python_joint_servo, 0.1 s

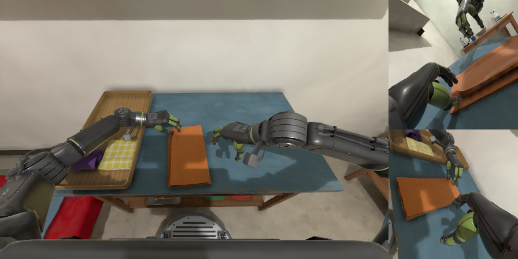R joints 62 58 -69 139 56 -66 35, 357 -111 883, 2 3 -100, 71 71 4, 79, tips 15 -1 125, 24 94 125, 7 94 125, -10 40 66, -21 39 59. L joints 49 39 -63 70 140 -57 -93, 508 90 795, 5 -61 -79, -7 79 -61, 27, tips 15 -26 124, 24 -68 125, 6 -68 125, -10 -41 66, -21 -39 59. Torso joints 357. Base. Head 0 51. Camera 98 0 1319, 62 0 -78, 0 -100 0
right.servo_j([1.079, 1.019, -1.201, 2.429, 0.986, -1.147, 0.614])
right.gripper.move(0.079)
right.move_thumb(0.015, -0.001, 0.125)
right.move_index(0.024, 0.094, 0.125)
right.move_middle(0.007, 0.094, 0.125)
right.move_ring(-0.010, 0.040, 0.066)
right.move_little(-0.021, 0.039, 0.059)
left.servo_j([0.856, 0.679, -1.096, 1.228, 2.440, -0.990, -1.626])
left.gripper.move(0.027)
left.move_thumb(0.015, -0.026, 0.124)
left.move_index(0.024, -0.068, 0.125)
left.move_middle(0.006, -0.068, 0.125)
left.move_ring(-0.010, -0.041, 0.066)
left.move_little(-0.021, -0.039, 0.059)
torso.move(0.357)
base.move(0.000, 0.000, 0.000)
head.move(0.002, 0.899)

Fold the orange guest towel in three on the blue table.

right.move_index(0.024, 0.093, 0.125)
left.servo_j([0.919, 0.695, -1.162, 1.281, 2.345, -0.938, -1.516])
left.move_ring(-0.010, -0.040, 0.067)
head.move(0.002, 0.897)
